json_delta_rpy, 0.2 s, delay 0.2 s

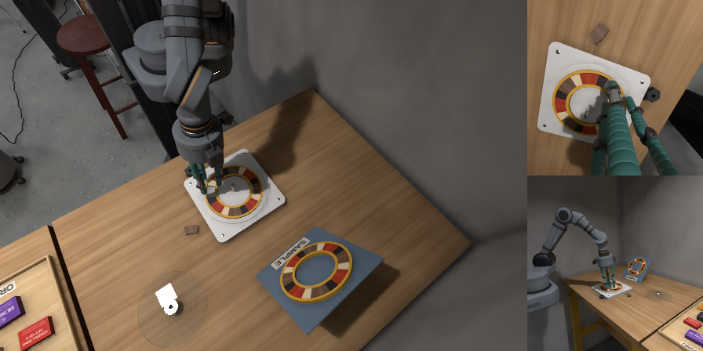R 461 -93 56, 10 -11 -99, -47 -88 5, 37. Base. Camera 785 -159 681, -37 28 -89, 57 82 2

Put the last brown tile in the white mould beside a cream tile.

{"arm": {"position": {"x": 15.4, "y": -26.5, "z": -0.3}, "rotation": {"roll": 2.0, "pitch": 0.6, "yaw": -13.2}}}
